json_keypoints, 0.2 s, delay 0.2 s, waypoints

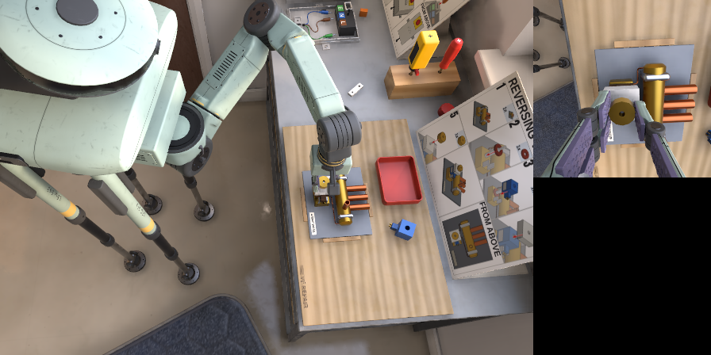R 580 -14 104, 1 1 -100, 98 19 1, 27. Base. Camera 510 -438 1053, -7 39 -92, 98 17 0
{"arm": {"points": [578.8, -14.9, 223.8, 557.2, -18.8, 103.5, 603.4, -9.6, 104.1]}, "base": [0.0, 0.0, 0.000]}

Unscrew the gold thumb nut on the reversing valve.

{"arm": {"points": [578.4, -14.7, 223.4, 550.0, -20.4, 102.9, 611.1, -8.6, 104.0]}, "base": [-0.5, -0.1, 0.000]}
